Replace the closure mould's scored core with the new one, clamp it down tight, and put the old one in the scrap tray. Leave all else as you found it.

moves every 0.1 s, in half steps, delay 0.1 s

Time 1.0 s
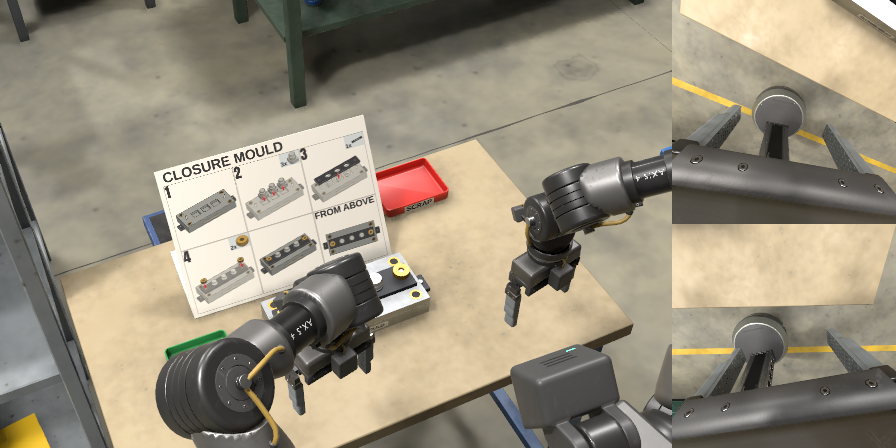C546 R574807493500600500581500559110e628707476 L489795444500600500580500559110e460711388

hold
B504500498
B515500493
B529500486
B541499479
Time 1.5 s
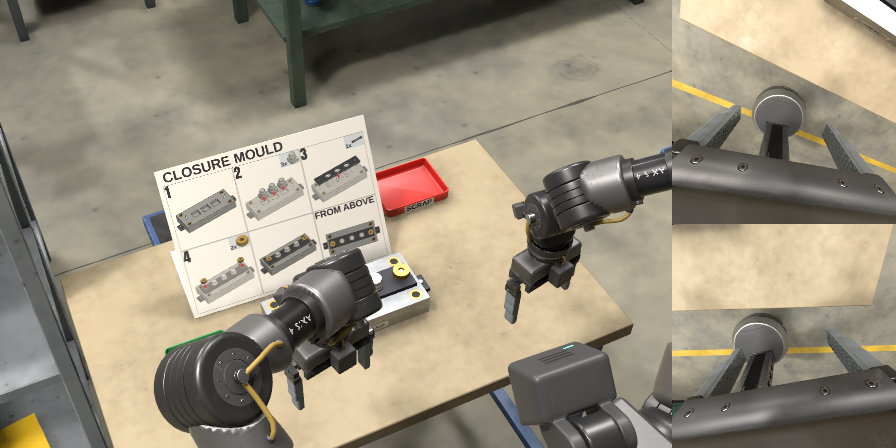C546 R573806498500600501582500557110e627707480 L487794452500600501582500557110e457711396

B551499474
R499504506 B558499472
B559498471
B557498471
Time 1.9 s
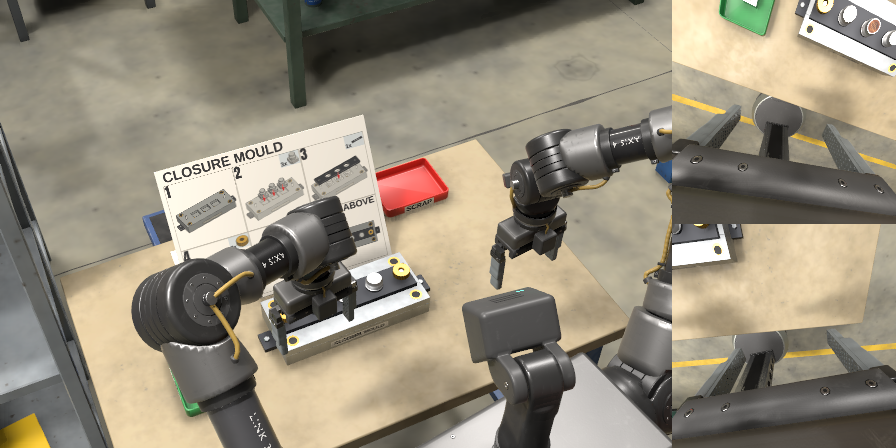C546 R571807519500600500587500549110e624707494 L481795481500600500587500549110e447711425

B553499476
R501498498 B543499481
B530499485
B517500492
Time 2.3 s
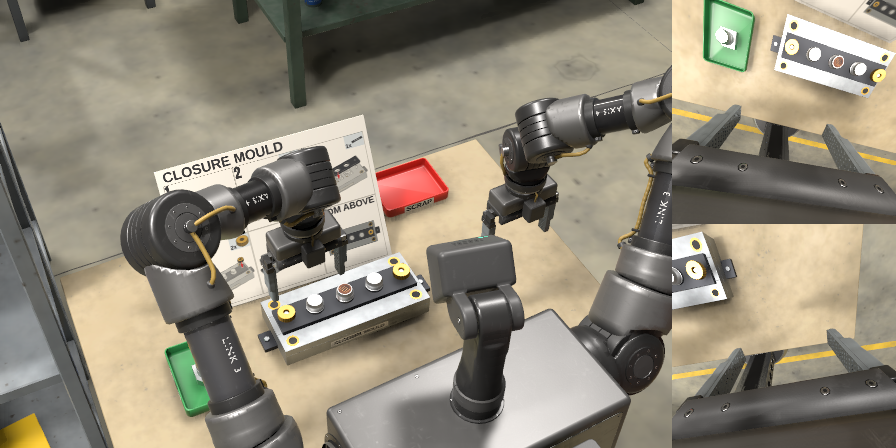C546 R570808534500600499590500544110e621707506 L478795501500600499590500545110e441711449

hold
hold
hold
R498500500
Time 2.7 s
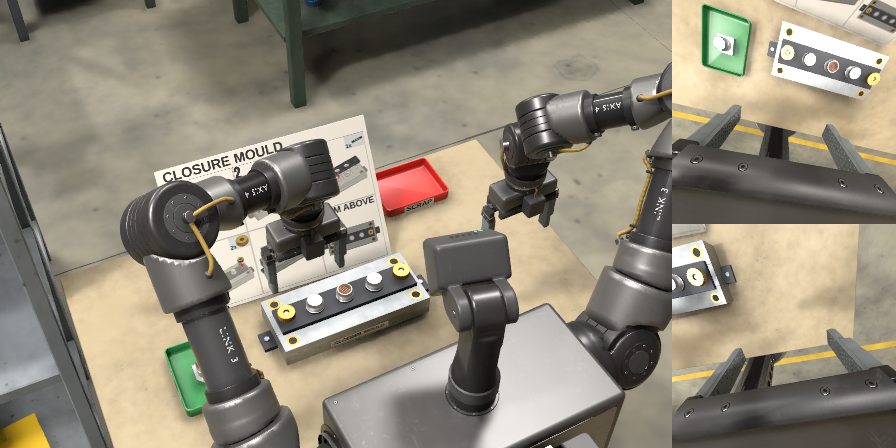C546 R570807532500600500590500545110e621707507 L478794499500600500590500545110e440711450

hold
hold
hold
hold
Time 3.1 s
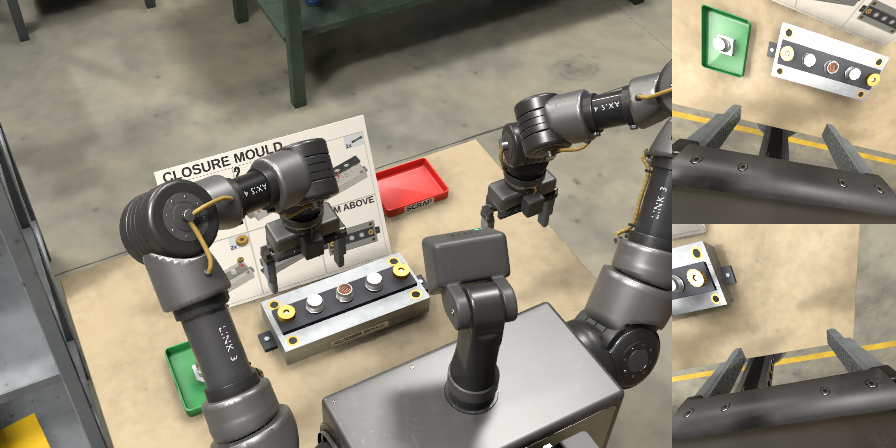C546 R570807533500600500590500544110e621707507 L478795500500600500590500545110e440711450

hold
R502500501
R505498505500502502500
R512494507502504501500
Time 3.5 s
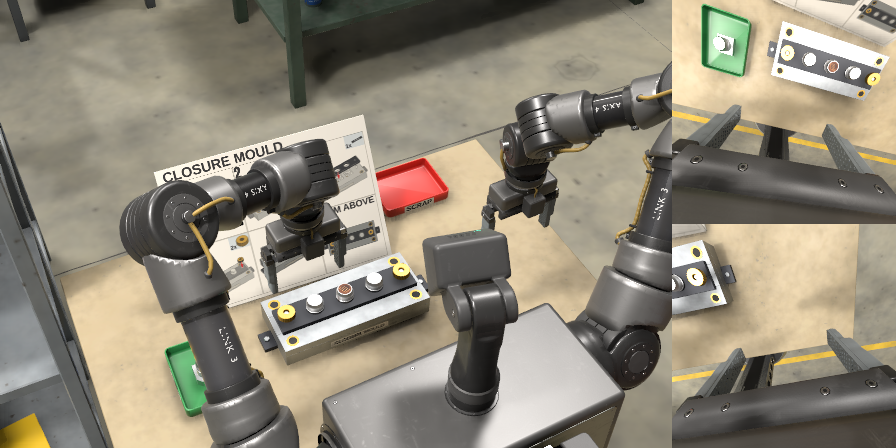C546 R571807533500600500590500544110e622708507 L478795500500600500590500545110e440711450

R516490508505506503500
R521488509505508503500
R526488512505510505500e530498480
R531486515505512505500e535500475
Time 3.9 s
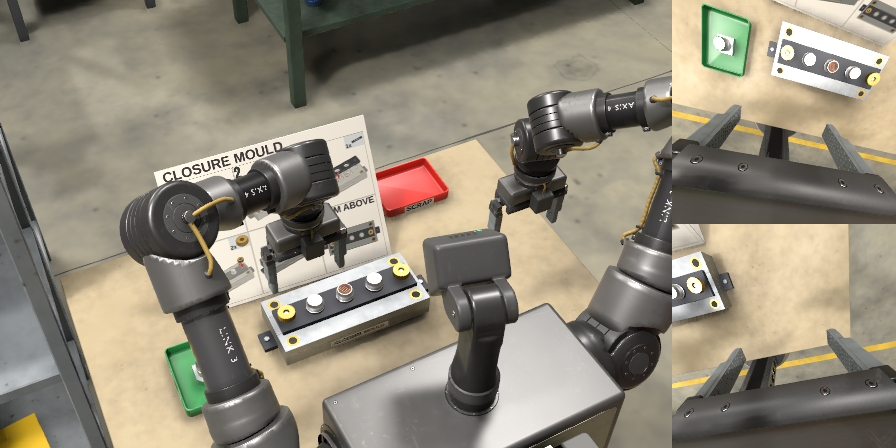C546 R576804536497600504592502538110e627708504 L478795500500600500590500545110e440711450

R537486516506512507500e541504473
R541486517508514506500e547506472
R543486516508514508500e551510471
R545486514506516509500e554514468
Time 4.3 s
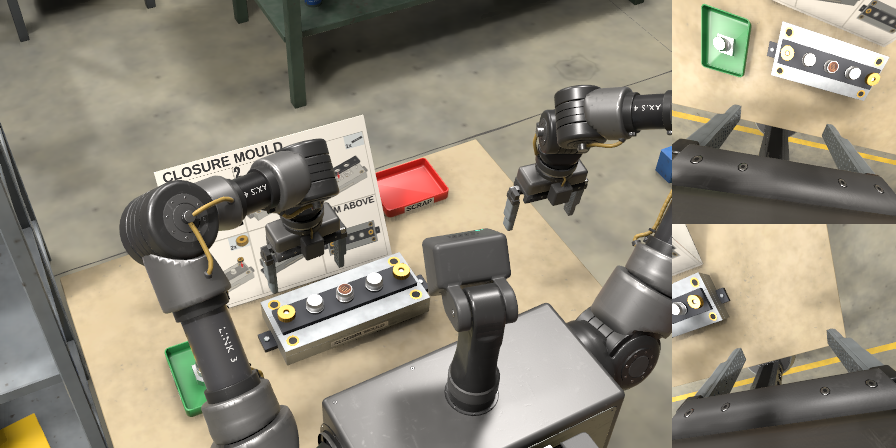C546 R584801539492599509596505529110e636709498 L478795500500600500590500545110e440711450

R548488513507516511500e558518467
R548492513507516511500e559524465
R550494510507518513500e561530464
R550498510506518515500e563538464
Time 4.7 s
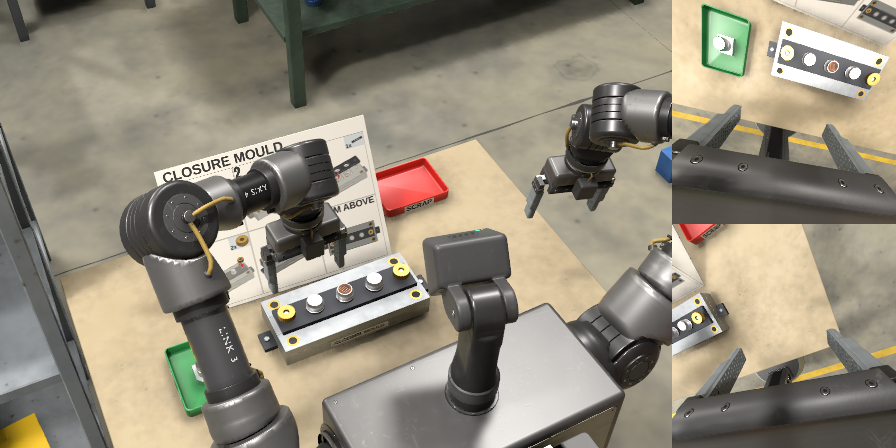C546 R593800542485598515598512519110e649714491 L478795500500600500590500545110e440711450

R547502507506516515500e564542466
R545510505504516516500e563550470
R540516504504516517500e561558473
R532520503502514518500e558564475
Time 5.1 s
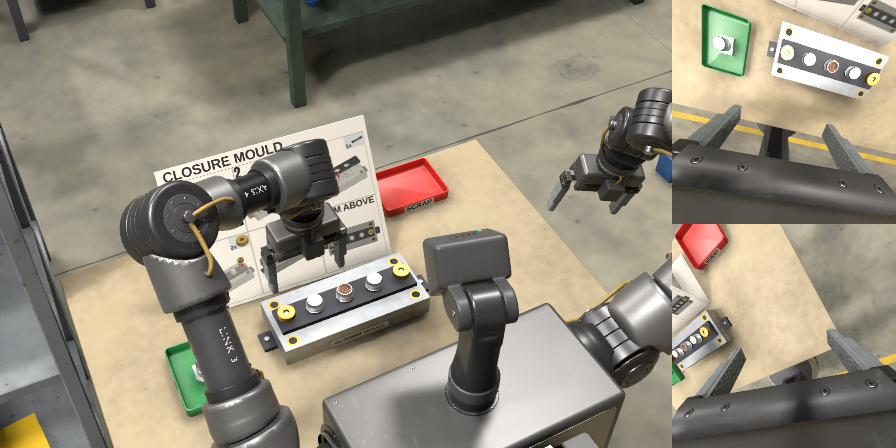C546 R603802543474594521597525507110e663725484 L478795500500600500590500545110e440711450

R523526501500512518500e553572481
R515530502500510518500e548578486
R505534503500506518500e544582493
R494538501499504521500e537586501
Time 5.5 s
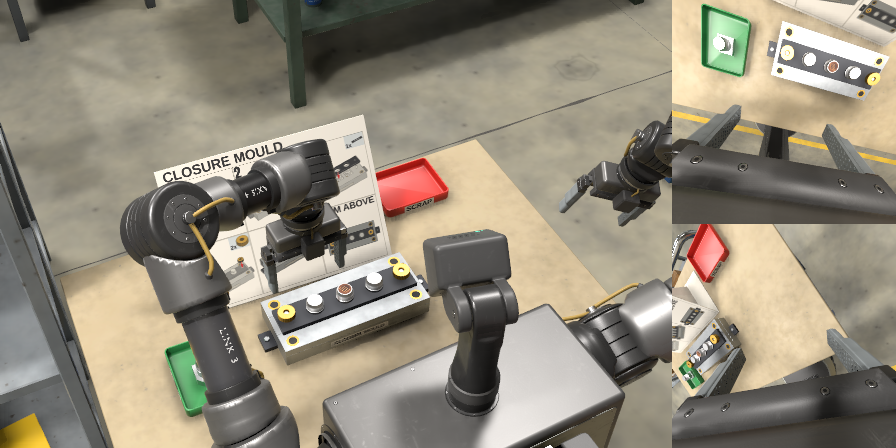C546 R606809543462590523592539501110e673741481 L478795500500600500590500545110e440711450

R480540503499500521500e530588511
R468540504498498519500e518588522
R458538504498494517500e508586531
R448532507499492515500e499580537
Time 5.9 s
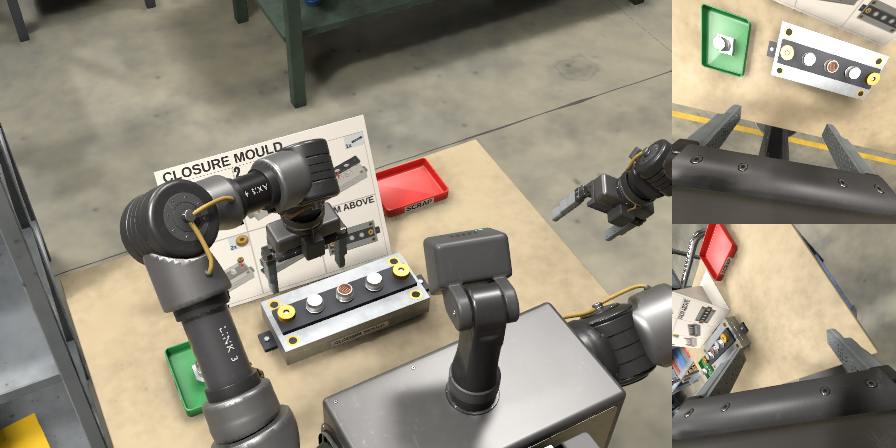C546 R599817544449584520586551503110e677759485 L478795500500600500590500545110e440711450

R445520510505492511500e493568539
R454500515510496508500e493548529
R473476523518502506500e499524511
R492460527524510504500e504510493
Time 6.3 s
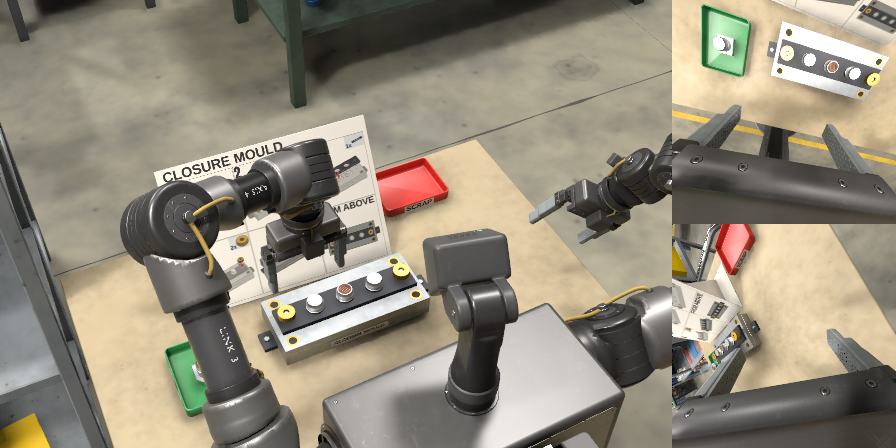C546 R591816548445579527583555509110e676770491 L478795500500600500590500545110e440711450

R503442528528516505500e510502481
R509440527529518507500e512504474
R511438526529520507500e513508476
R510438524529520509500e511512477
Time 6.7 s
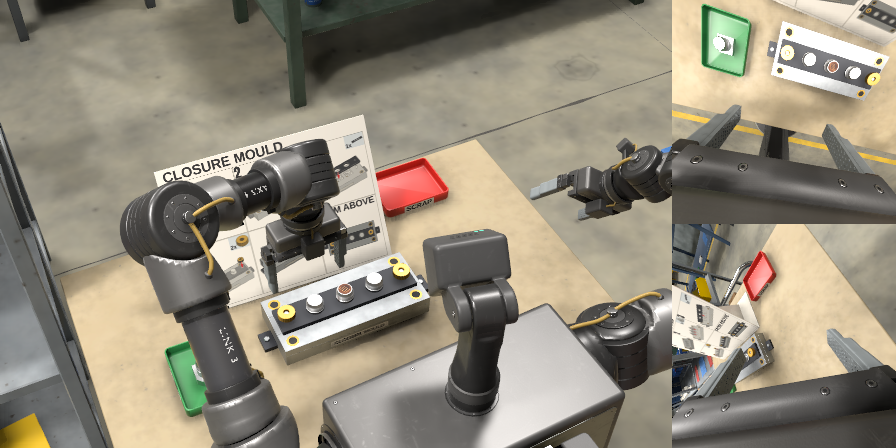C546 R592803554446568549581557509110e678771487 L478795500500600500590500545110e440711450

R510436522530518511500e511514477
R511436518530518513500e511518477
R512436514528518514500e509520479
R511436512527518516500e508522482
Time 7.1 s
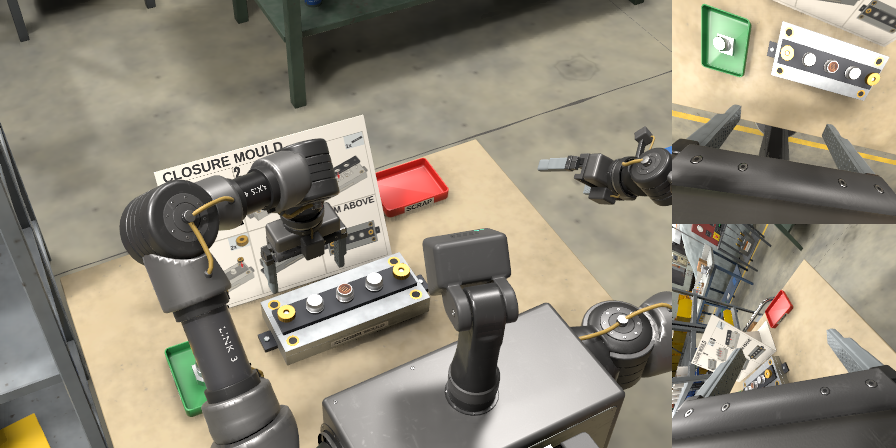C546 R595790558448551569577563511110e680774482 L478795500500600500590500545110e440710450

R511436510527516516500e506528484 Le501502498
R510436506525516519500e503530487
R506438501525514519500e501530489
R498450499520508514500e499526502
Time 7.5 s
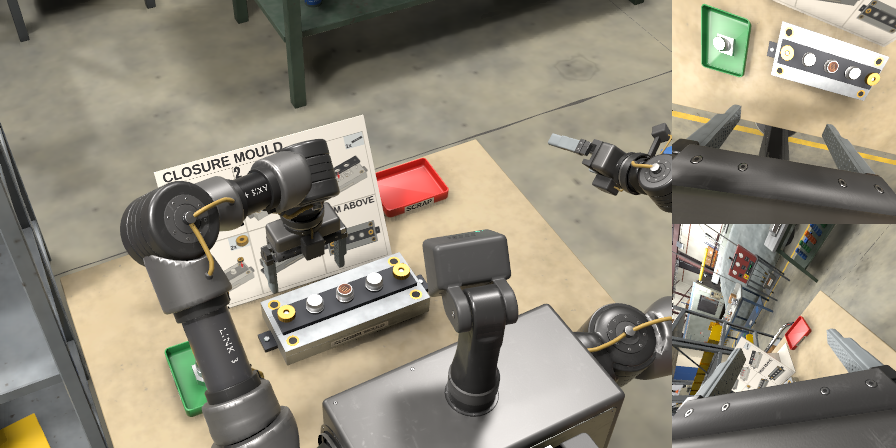C546 R597777558451532581570570515110e681780479 L478795500500600500590500545110e440711450

R474472496510498500500e488508534
R448512490496486476500e474476568
R437540487485476456500e462444588
R447552484478476446500
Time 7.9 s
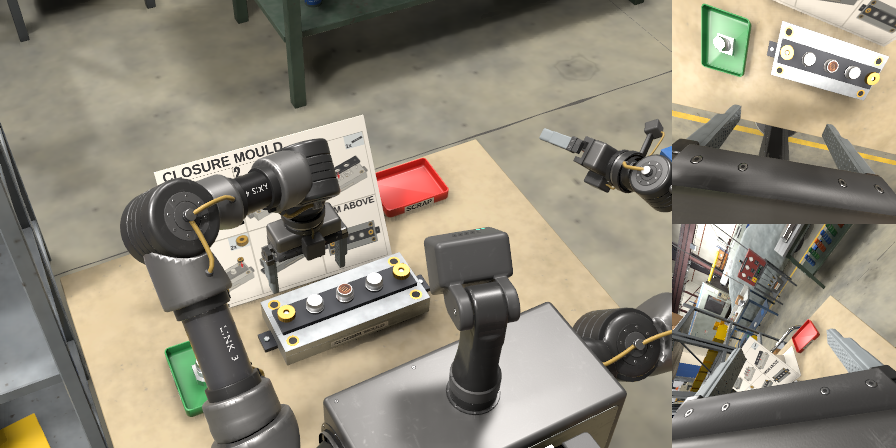C546 R588779557449540576578559521110e676776491 L478795500500600500590500545110e440710450

R460550479478478444500
R465548476479478448500e445414569
R460554471480476451500e441418562
R449560469479472456500e436426559
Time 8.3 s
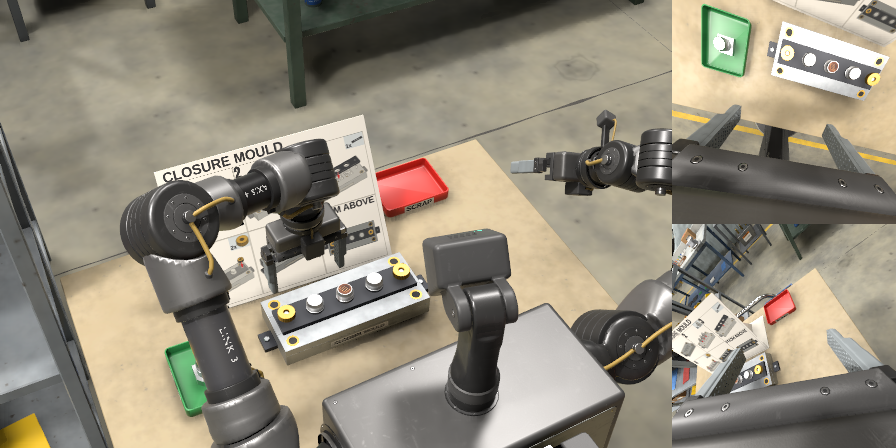C546 R580790552459568560591531528110e665759506 L478795500500600500590500545110e440711450

R441568463476468461500e432436558
R442570459473468465500e429446555
R450570455474468469500e428454551
R457568453476470471500e431464546
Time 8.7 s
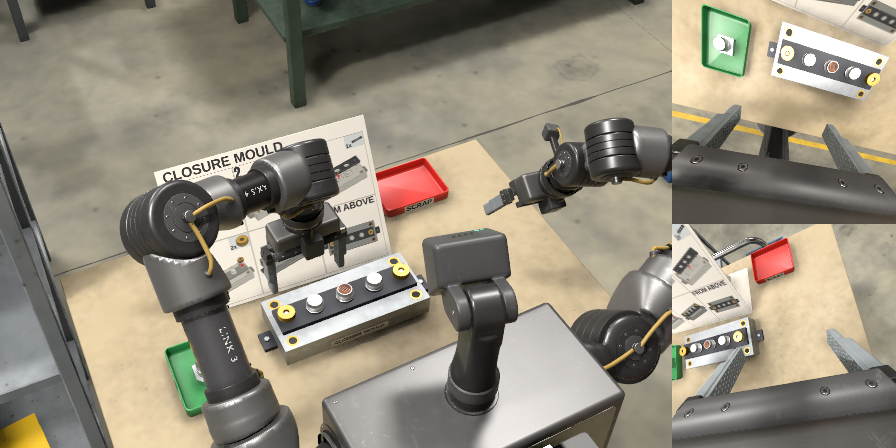C546 R567806543469588536588512547110e651748517 L478795500500600500590500545110e440710450

R466562453479472472500e430468540
R474558455479476474500e432476535
R481550457480478476500e438480532
R486546458480480478500e441482529
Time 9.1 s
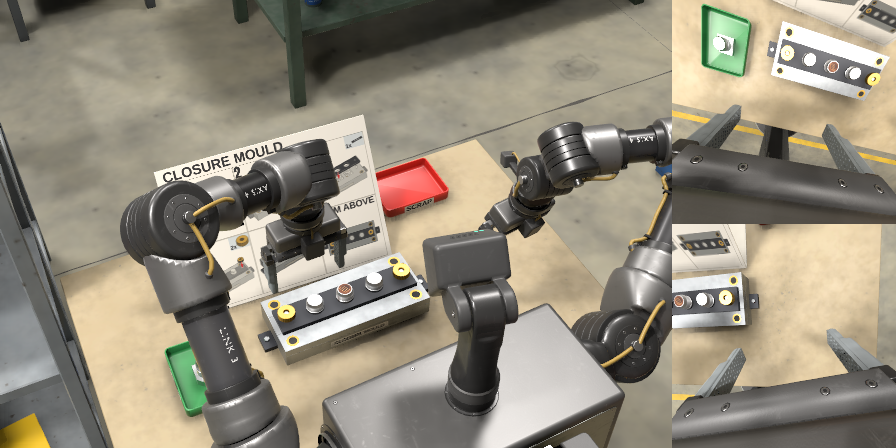C546 R563816534480596520581504559110e636742525 L478795500500600500590500545110e440711450

R488542462483482482500e444486524
R492536467486484483500e449490521
R497532470488486484500e453492518
R498526474488488486500e458494514
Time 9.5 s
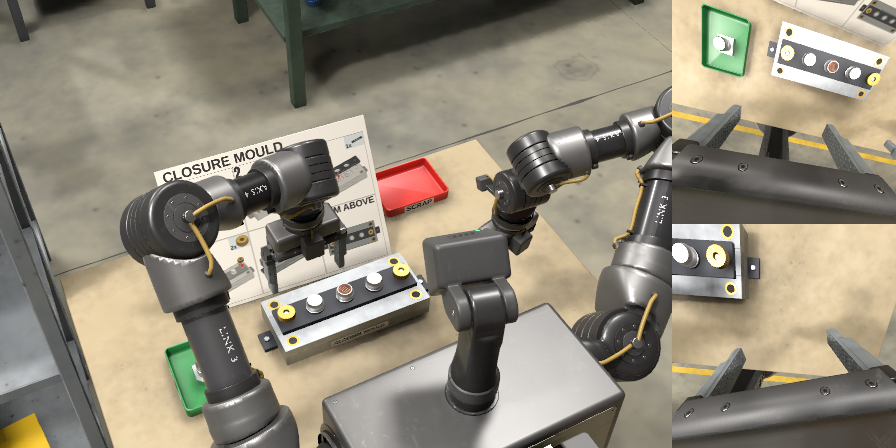C546 R561825527493600507573501569110e625739530 L478795500500600500590500545110e440710450

R498522476491490488500e466496511
R499518480491492490500e471498509
R501514485494494493500e477498508
R500508490495496495500e485498506
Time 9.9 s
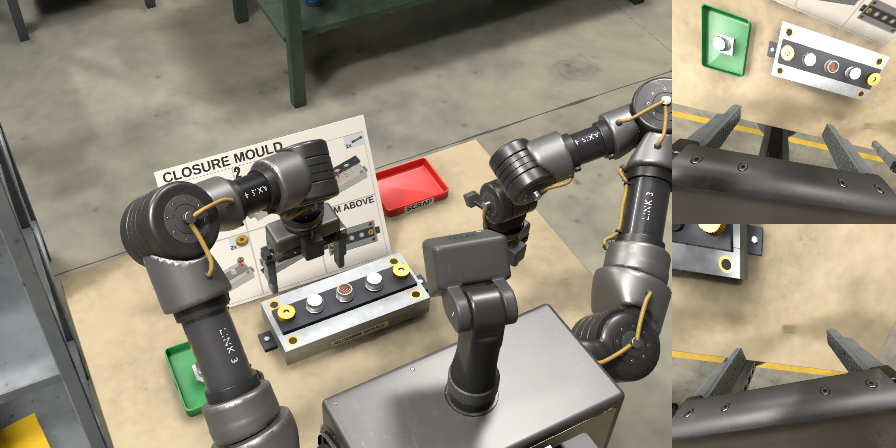C546 R561829523499600501569500572110e619739532 L478795500500600500590500545110e440711450

R501506494497496497500e490498502
hold
hold
R489500505500502500495 L497508505500498500495
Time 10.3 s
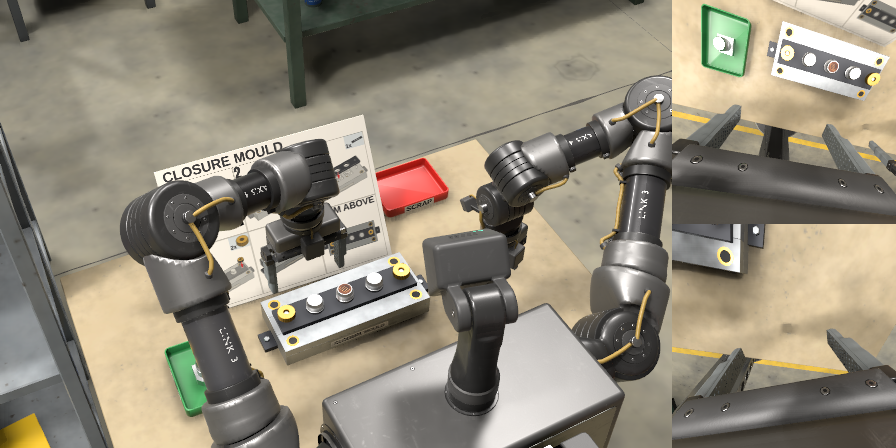C546 R561829523500600500568500573110e618739532 L478795500500600500589500545110e440711450

R472500513500506500482 L490522511500494500483
R447500526500510500500 L481542521500488500500
R425498537500512500478 L473558531500484500485
R412498544500514500500 L468570539500480500500
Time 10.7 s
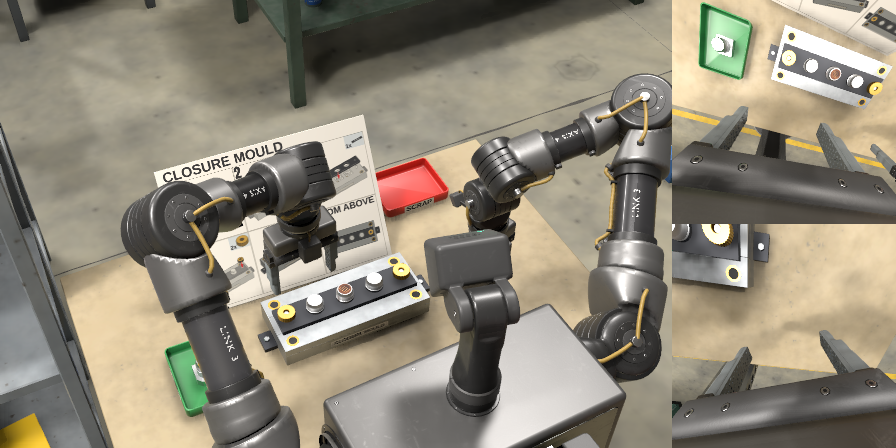C546 R549829528500600500573500568078e608738534 L474804505500600500585500553078e439716454

R409498547500516500485 L467574541500478500484
R408500545500516500500e411500507 L467574541500478500500
R406500544500516502487e410500504 L467574541502478500486
R410502543500516502500 L468572539502478500500
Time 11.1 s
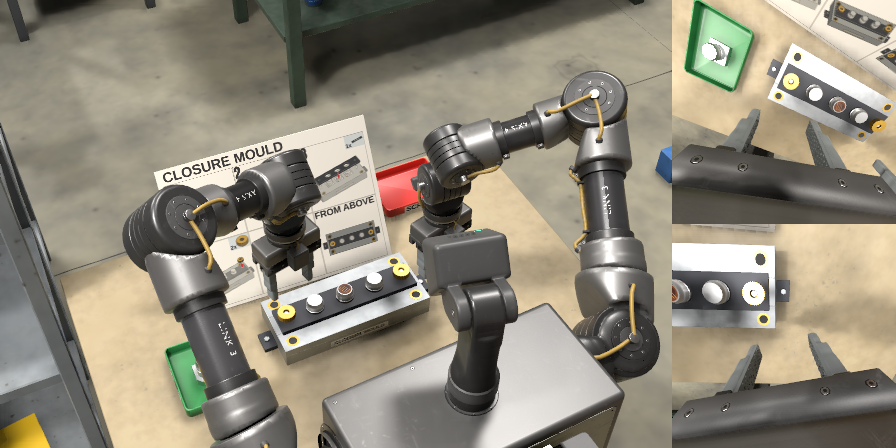C546 R530829538500600499581500559051e590739536 L467820514500600500575500566050e436727462

R417500541502516500495 L471564534502482500496
R437500530502512500500 L480548526500486502500
R460498520502508501500 L487530515500490502500
R483500508 L495514505
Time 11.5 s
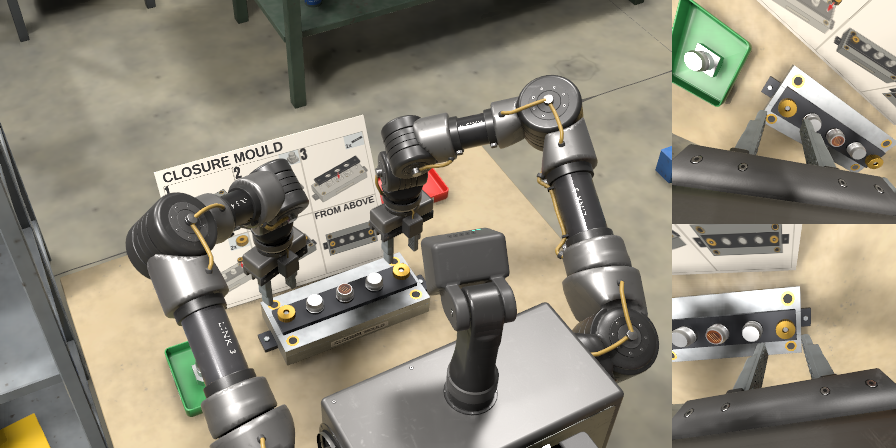C546 R518829543500600500585500553046e576740535 L463829518500600499569501572046e436735467

hold
hold
R500498500
hold
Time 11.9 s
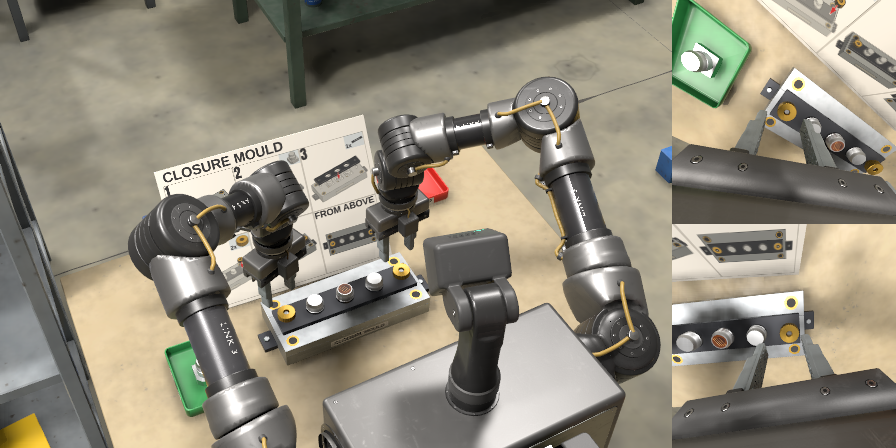C546 R518829543500600500585500553046e576740535 L463829518500600500569500572046e436736467

hold
R504512499 L506510501
R508526498 L510526500500502500500
R512546499 L512546499
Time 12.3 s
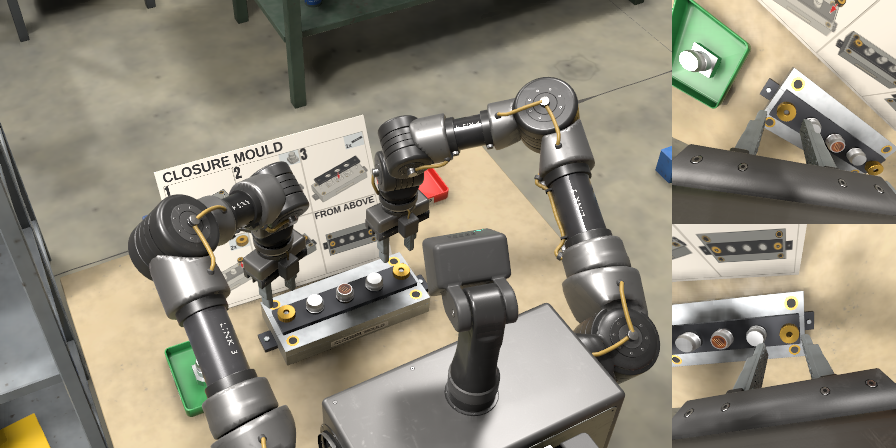C546 R518831543500600500585500553046e576742536 L464831518500600500569500572046e436737468

R514560499e503532512 L512558499500504498500
R510560498 L508558500
R503546497 L504548499
R501530498500500500500 L501530498
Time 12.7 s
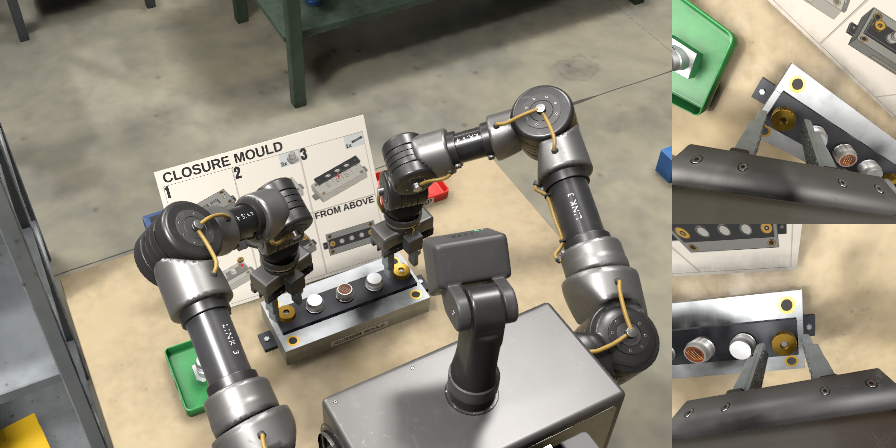C546 R520844543500600500585500553046e576749538 L466844518501600499571500571046e436745471

R502516500 L500514498
hold
R500500500 L500502500
R500498500500500500460 L500500500502500500460
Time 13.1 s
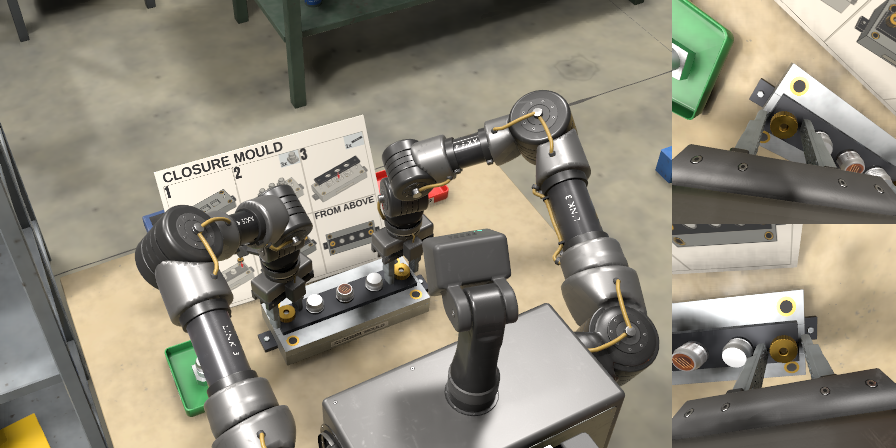C546 R521845543500600500585500553046e576750539 L466845518500600500571500571046e436746472

R500500500500500500460 L500500500502500500460
R500500498500500500460 L500498500500500500460
R500500498500500500462 L502500500500500500460
L502500500500500500490
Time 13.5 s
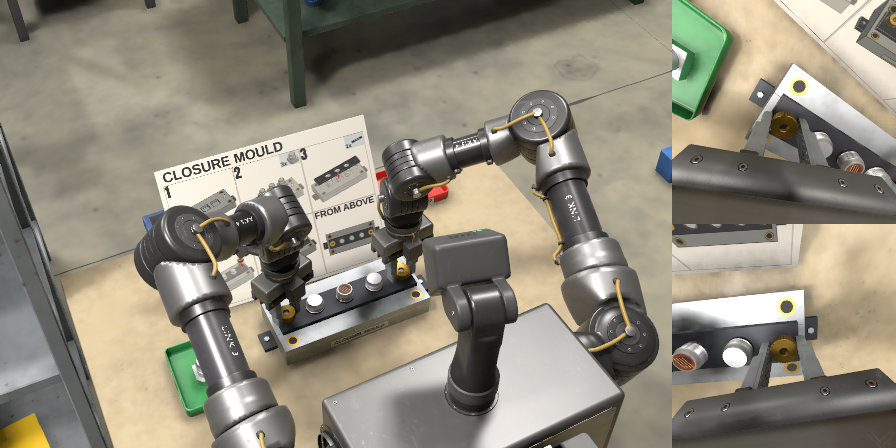C546 R521845543500600500585500553033e576750539 L466845518501600500570499571033e435746472

L502500500500500500490
L502500500500500500490
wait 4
R500498500500452500500 L500500500500450500500
R500498500500402500500e492482494 L500500500500402500500
R500498498500380500500e489474490 L502500500500380500500
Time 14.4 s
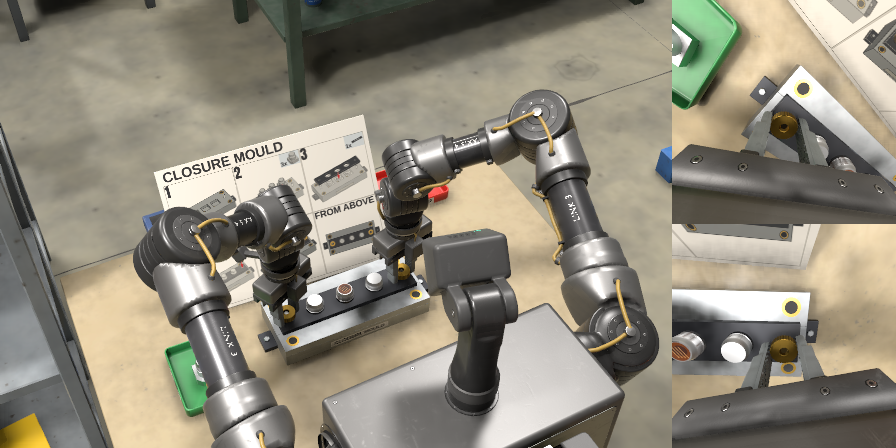C546 R521845543500600500554500584033e576749538 L466845518500600500533499594032e434748472

R500498498500378500500e489474490 L502500500500376500500
R500498498500378500500e489478490 L502500500500378500500
R500498498500376500500e492484492 L502500501500376498500
R500498498500376500500e497496497 L502500501500376498500e496512501
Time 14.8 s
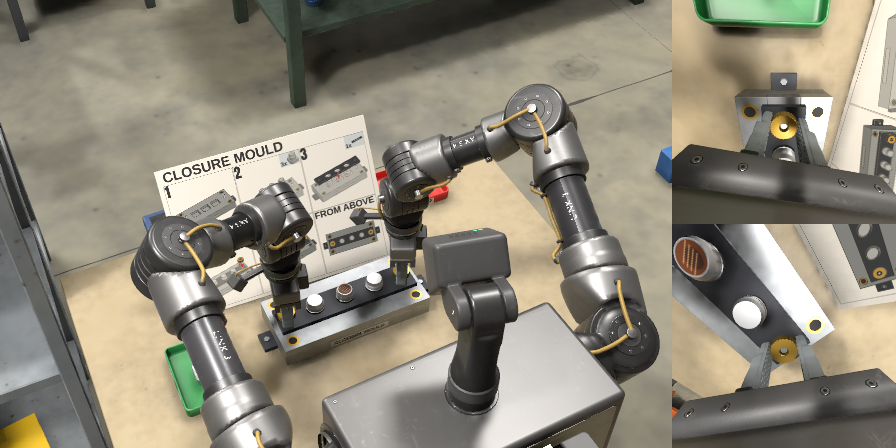C546 R521845543500600500481500598033e574744536 L466845518500600500459500591032e431753472

R500498498500376500500 L502500501500376498500e498506500
R500498498500376500500e500502502 L502500501500376498500e500500500
R500498498500378500500 L500500502500376498500e498504500
R500498498500378500500e500504502 L500500502500376498500e500500500
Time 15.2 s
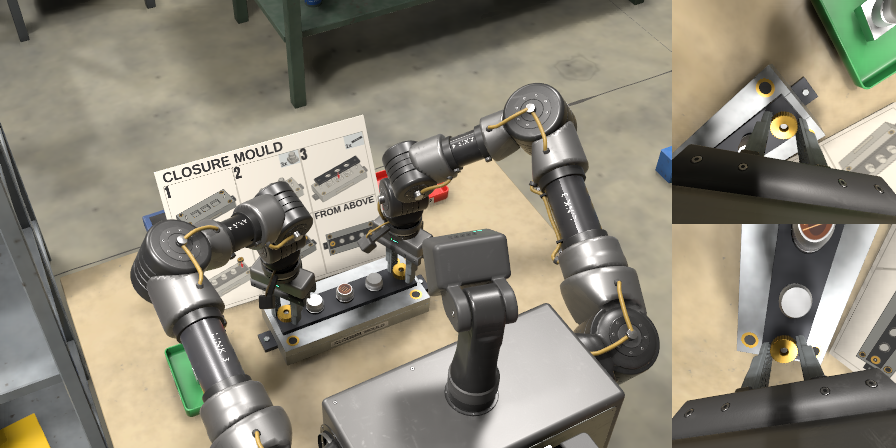C546 R521845543500600500407500538033e574744536 L466845518500600500401500515032e431754472

R500498498500376500500e500502500 L500500502500376500500e498504500
R500498498498376500500e500502500 L500500502500376500500e500500500
R500498498498378500500e500500500 L500500502500376500500e498502500
R500498498500378500500e498498499 L500500502500376500500e500498500
